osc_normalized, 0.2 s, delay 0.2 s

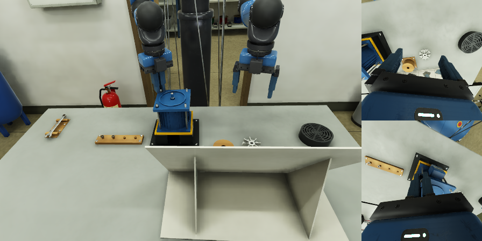R 416 -128 163, 0 0 -100, -52 85 0, 10. L 459 171 169, 0 0 -100, 34 94 0, 94. Camera 1042 -4 525, -78 -7 -63, -5 100 -6

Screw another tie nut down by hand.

[-0.004, 0.004, 0.000, -0.001, 0.002, -0.295, 0.80, 0.000, 0.000, 0.000, 0.000, 0.000, 0.000, -1.00]
